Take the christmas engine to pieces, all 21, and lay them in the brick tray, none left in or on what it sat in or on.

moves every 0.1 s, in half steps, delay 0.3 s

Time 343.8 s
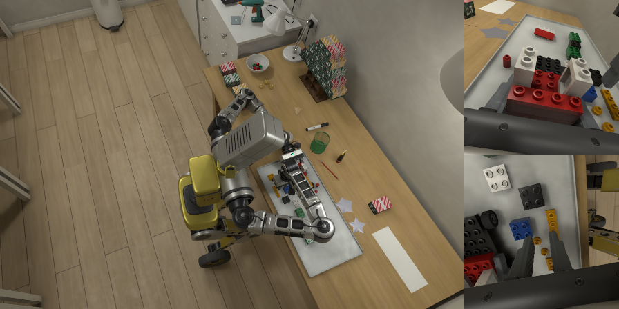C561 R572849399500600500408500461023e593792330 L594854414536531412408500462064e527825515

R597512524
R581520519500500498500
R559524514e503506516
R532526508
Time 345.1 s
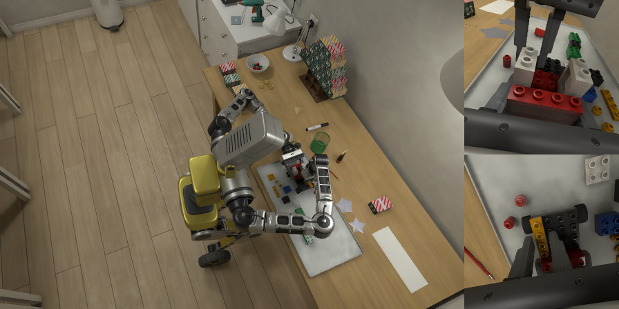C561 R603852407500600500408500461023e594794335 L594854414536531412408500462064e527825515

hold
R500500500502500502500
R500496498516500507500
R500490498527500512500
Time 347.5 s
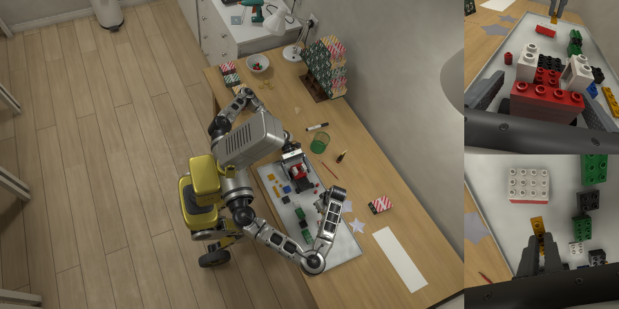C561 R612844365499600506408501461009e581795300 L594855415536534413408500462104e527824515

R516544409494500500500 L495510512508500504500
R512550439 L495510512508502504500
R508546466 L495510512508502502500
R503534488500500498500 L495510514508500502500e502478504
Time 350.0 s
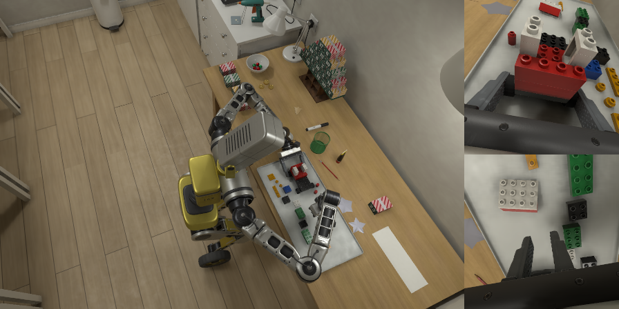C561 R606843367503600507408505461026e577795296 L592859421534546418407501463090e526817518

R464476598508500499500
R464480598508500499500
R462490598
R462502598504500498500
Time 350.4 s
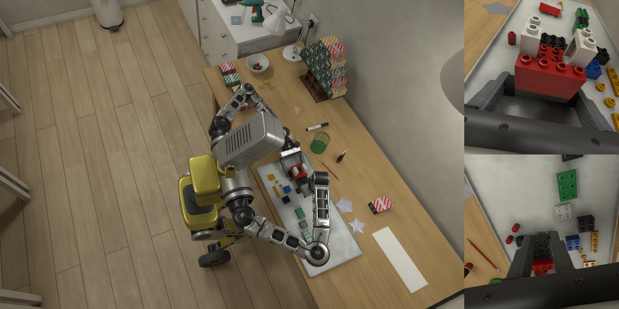C561 R597836388505599512408509462026e586790310 L592859421534546418407501463090e526817518

R469522580
R477540553
R488544529502500500500
R497534512
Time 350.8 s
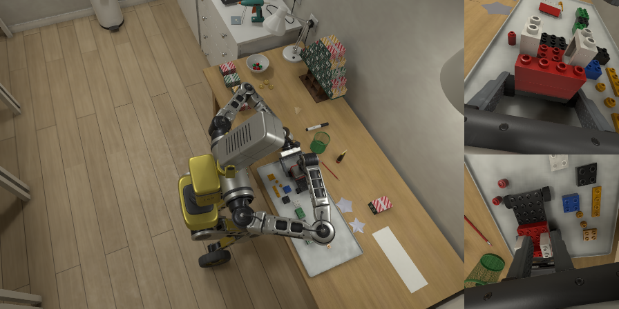C561 R589834409506599516408512462026e592787329 L592859421534546418407501463090e526817518

R502522502e500502498
Re498496496
hold
hold
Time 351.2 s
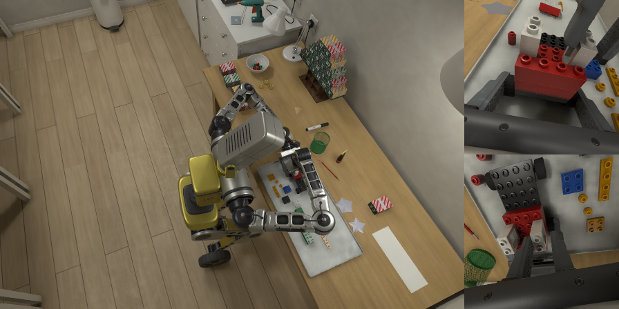C561 R586842417506598517408512462026e594790336 L592859421534546418407501463090e526817518

R500500500500500502500
R502500500498500508500
R504498500495500512500
R504498500498500508500
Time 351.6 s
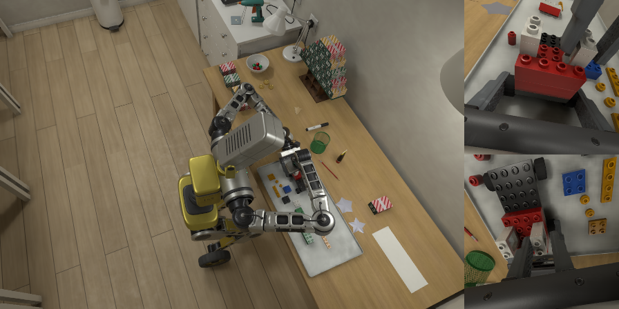C561 R586843417506598517408512462026e594790336 L592859421534546418407501463090e526817518

R502500500500500504500
hold
hold
R500500500500500500474
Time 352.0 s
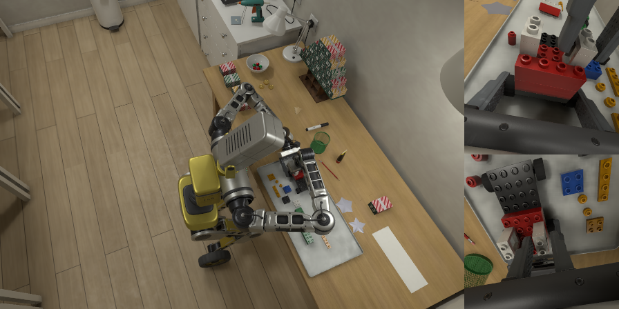C561 R587843417500599515408506462026e594791337 L592859421534546418407501463090e526817518

hold
hold
hold
R498500500500500498500
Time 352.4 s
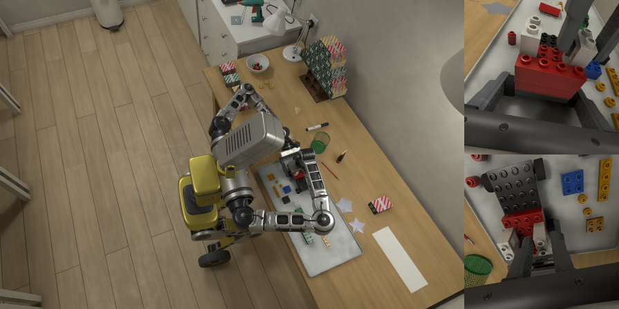C561 R587843417500599515408505462021e594791337 L592859421534546418407501463090e526817518

R496500498505500486500
R494500498509500477500
R492500496512500473500
R492496498512500473500
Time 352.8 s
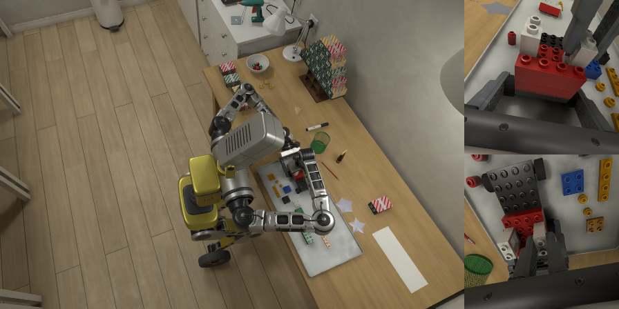C561 R586843417504598517408510462015e594790336 L592859421533546418407501463090e526817518

R496474496507500484500
R500454494
R502458496
R500478496
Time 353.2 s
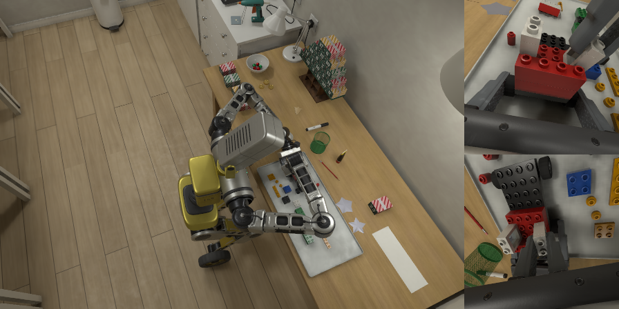C561 R585843416521595524411529464015e593788334 L592859420533545417407501463090e526818518

hold
hold
R498494476498500502500
R493488445496500506500
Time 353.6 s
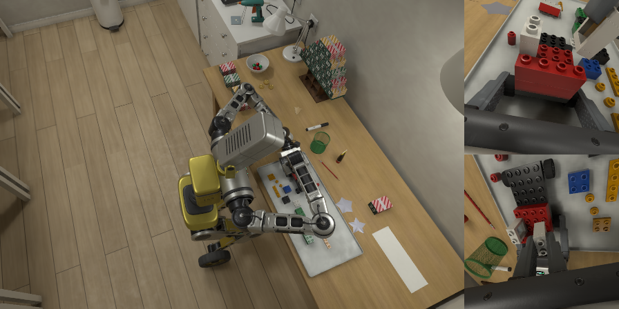C561 R585836415522595524411529464015e592785332 L592859421533546418407501463090e526818518

R487492417495500514500
R482502401493500520500
R481514393491500521500e464516404
R479528394489500523500
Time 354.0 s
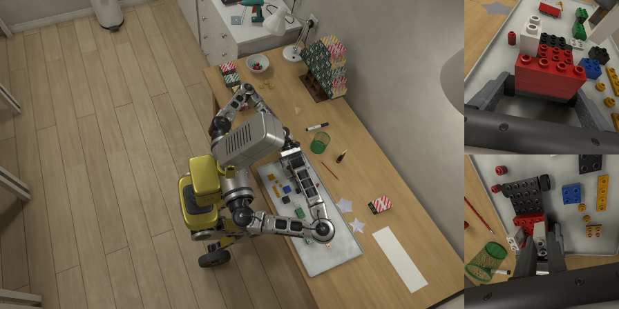C561 R584835408519596523411526463015e591785327 L592859421533546418407501463090e526818518

R482548403491500521500
R487564417491500519500
R492568443493500514500
R494566470
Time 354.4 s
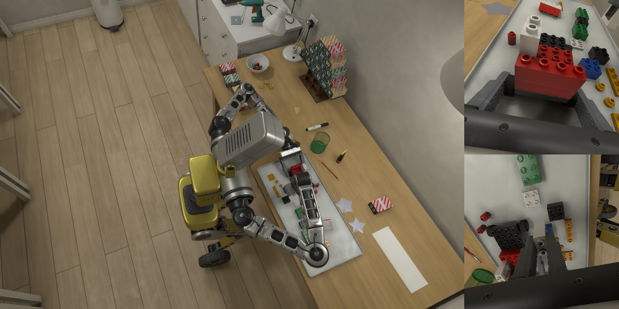C561 R580839385503599517408509462015e584789306 L592859421533546418407501463090e526817518

R497550490498500502500
R498532498
R498514500
R498504500
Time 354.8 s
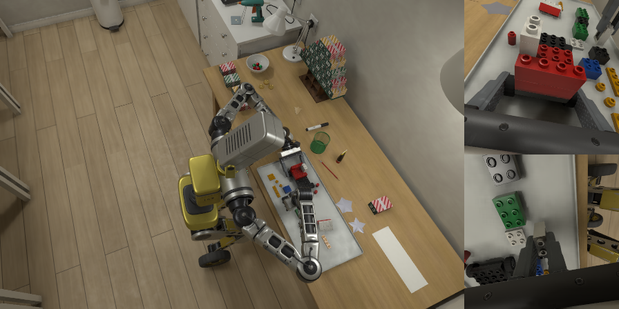C561 R578853374495599513407500462015e577798295 L592859421533546418407501463090e526817518

hold
hold
R500500500500500500514
R500500500500500500511
hold
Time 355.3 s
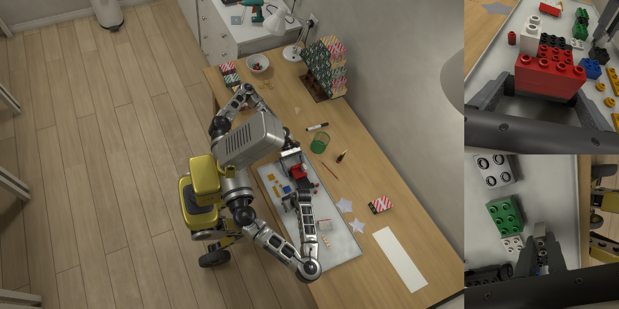C561 R578856374495599513407500462015e577800295 L592859421533546418407501463090e526817518

hold
R502484500
R502456500
R511442523
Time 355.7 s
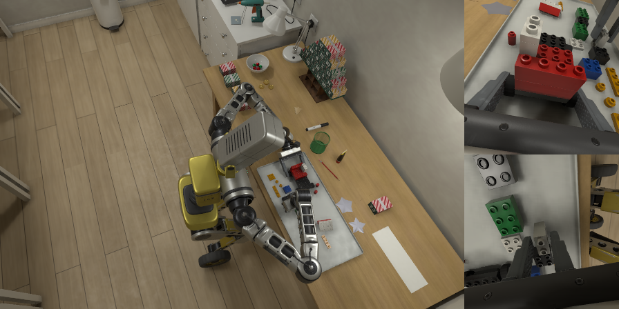C561 R578856374495599513407500462026e577800295 L592859421534546418407501463090e526817518

R522450562e542466559
R534460592
R542466603
R544468603
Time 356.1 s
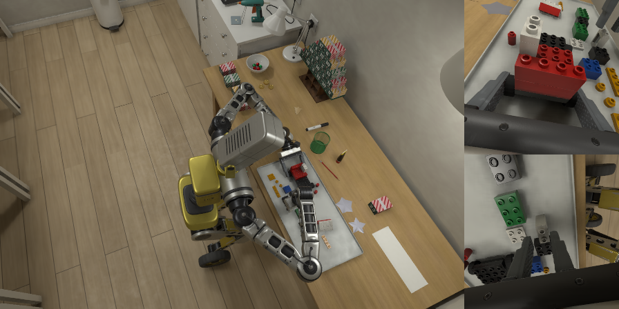C561 R580847378495599513407500462026e581795301 L592859420534546418407501463090e526817518

R544470601
R544474601
R544480603
R537496586502500498500
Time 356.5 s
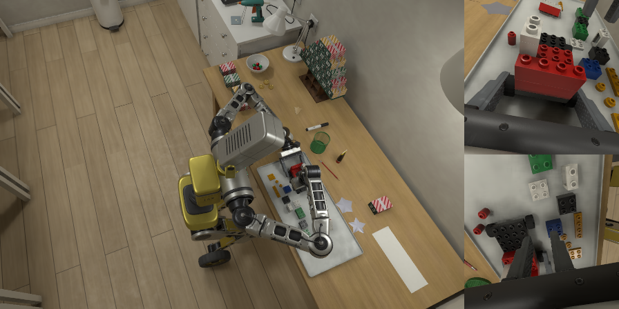C561 R587841397494599512407499462026e590791318 L592859421533546418407501463090e526817518

R524520558
R514536529
R507536508
R502526500
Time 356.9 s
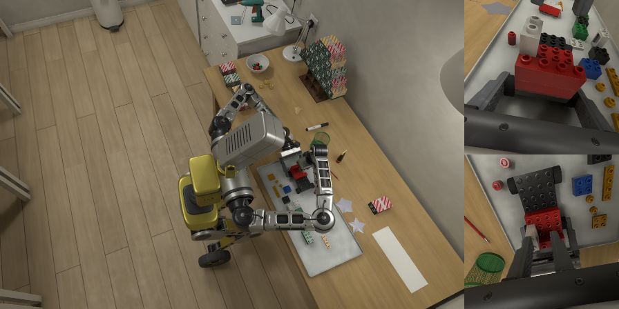C561 R596836418495599512407500462026e594789340 L592859421533546417407501463090e526817518

hold
hold
hold
hold
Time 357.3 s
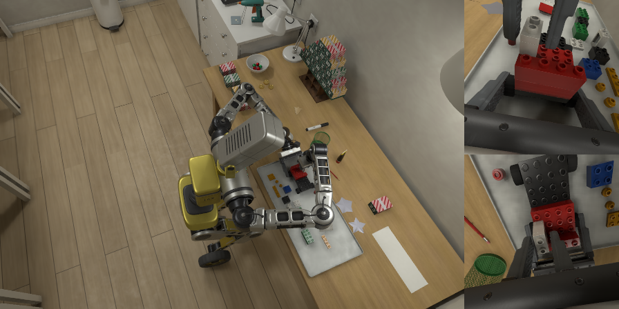C561 R598843422495599513407500462026e594792343 L592859421533546418407501463090e526817518

R500500500500500500474
hold
hold
hold
R498500498504500492500
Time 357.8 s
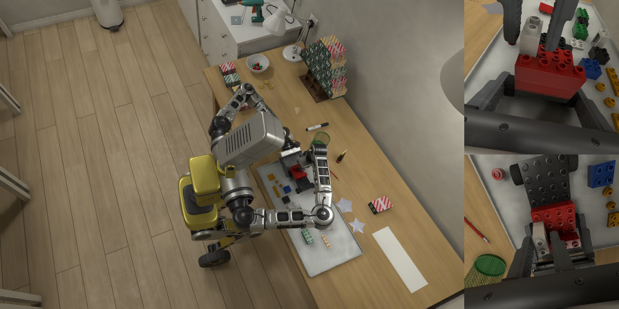C561 R598843422495599513407500462017e594792343 L592859421533546418407501463090e526817518

R496500498509500479500e497486478
R494500498512500469500
R492500498514500465500
R494486496512500473500
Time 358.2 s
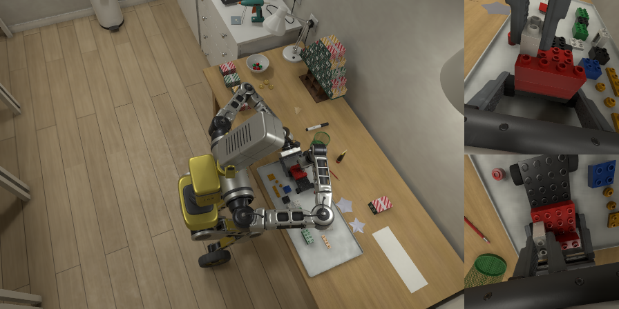C561 R598843422497599514407503462015e594792342 L592859421534546418407501463090e526817518

R498462494
R502456496
R502468496
hold
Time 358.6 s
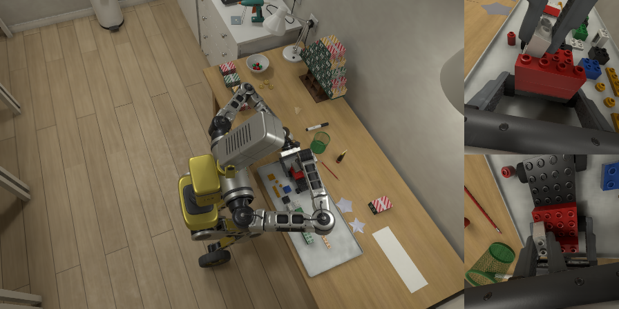C561 R596843421520595523411528464015e593789336 L592859420534545417407502463090e526817518

hold
hold
R495492478
R487484449498500504500
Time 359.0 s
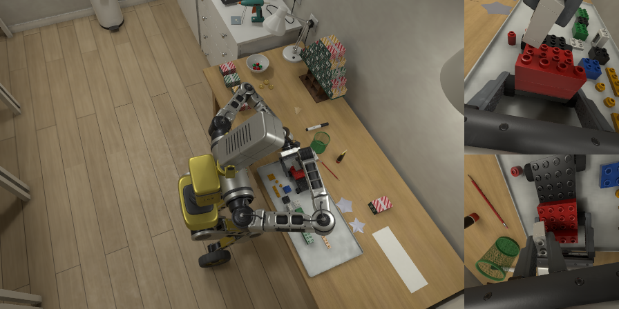C561 R596837420521595524411529464015e593786335 L592859421533546418407501463090e526817518

R481484425496500508500
R476490410495500512500
R472496398493500514500e470502410
R471500394493500516500
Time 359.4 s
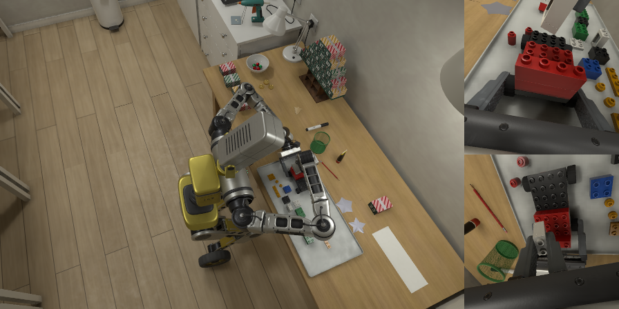C561 R594834411519596523411526463015e591786326 L592859421533546418407501463090e526817518

R472508396493500516500
R472518398493500516500
R474526400493500516500
R478534402493500514500
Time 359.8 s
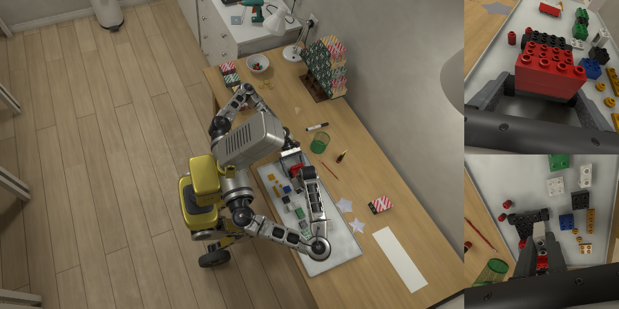C561 R589834391510598520409517463015e586787311 L592859421534546418407501463090e526817518

R481550413493500514500
R483564427493500512500
R487566451
R492560471498500504500e475518478
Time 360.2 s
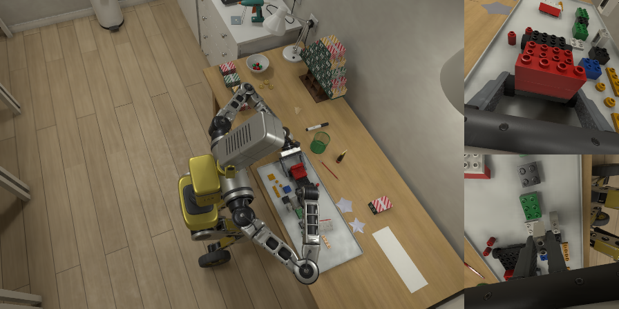C561 R584840370500599515408506462015e574793293 L592859421534546418407501463090e526817518

R497544486e489508491
R500528494
R500514500
hold
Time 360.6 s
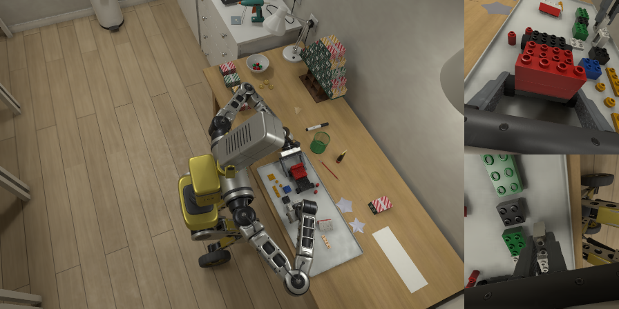C561 R581854360495599513407500462015e565799284 L592859421533546418407501463090e526817518

hold
hold
R500500500500500500514
R500500500500500500508
hold
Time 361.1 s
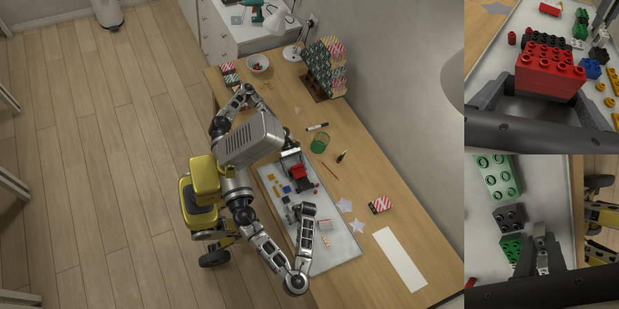C561 R581856360495599513407500462015e565800284 L592859421533546418407501463090e526817518

hold
R502486500
R502462500
R505448520500500500540
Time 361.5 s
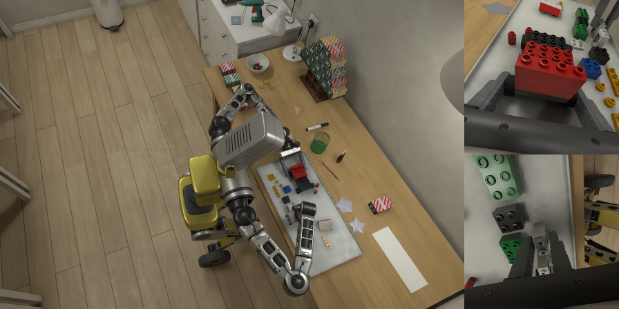C561 R581856360495599513407500462023e565800284 L592859421533546418407501463090e526817518

R509450555502500502540
R513460583504500502540
R514470595506500502515e568474572
R512478599508500502500
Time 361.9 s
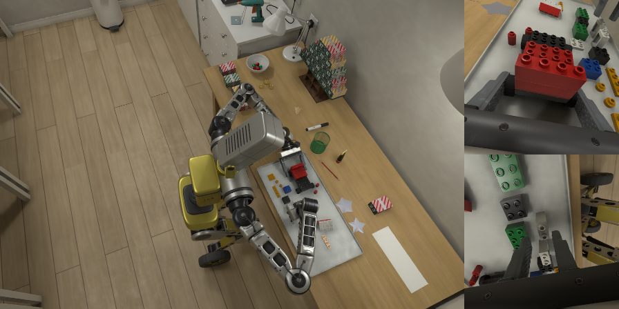C561 R582848363495599513407500462046e566798285 L592859421534546418407501463090e526817518

R512482601510500503500
R512484603510500503500
R514484603508500502500
R516484601508500502500e535490586
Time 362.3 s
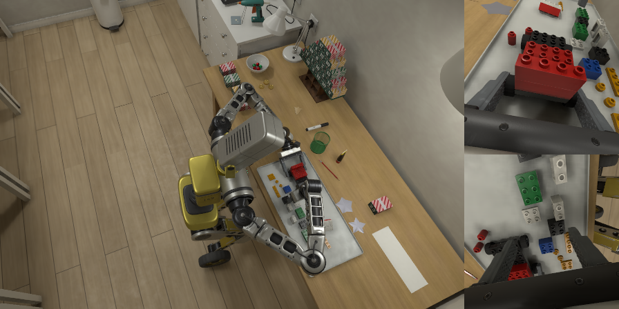C561 R585841387492598518407500462076e583793305 L592859421533546418407501463090e526817518

R516486601510500503500e527490584
R514492599508500501500e521492581
R512502597506500500500
R509518577
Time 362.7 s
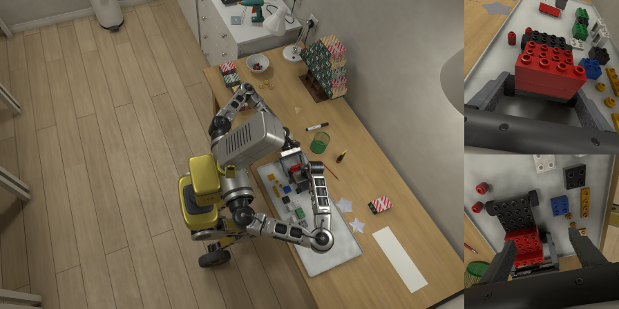C561 R588838406490597523407500462076e590791320 L592859421533546418407501463090e526817518

R507540541
R505546510
R502536500
R500522498
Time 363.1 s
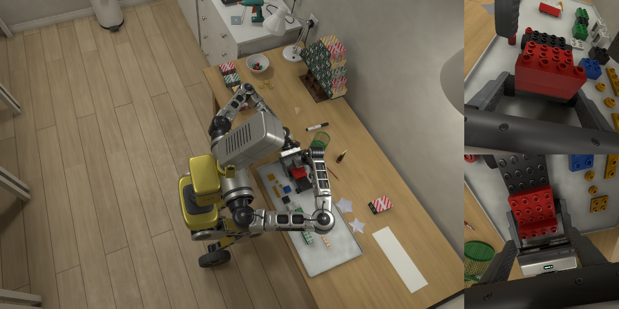C561 R590840425489596526408500462076e594791338 L592859421533546418407501463090e526817518

R500510498
hold
hold
R500500500500500500460
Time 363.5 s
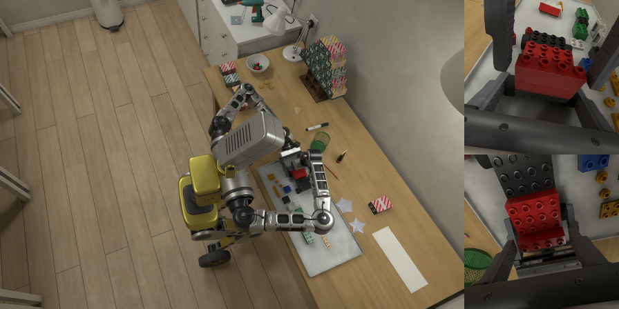C561 R590847425490596526407500462076e595795339 L592859421533546418407501463090e526817518

R500500500500500500460
R500500500500500500460
R500500500500500500490
R500500500500500502490
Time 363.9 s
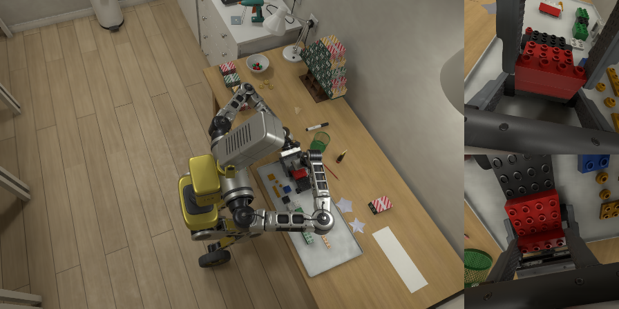C561 R590847425490596526407500462063e595795339 L592859421534546418407501463090e526817518

R502496502495500516490
R502490502488500529500
R504490504486500535500
R504488504488500533500
R504478502493500520500
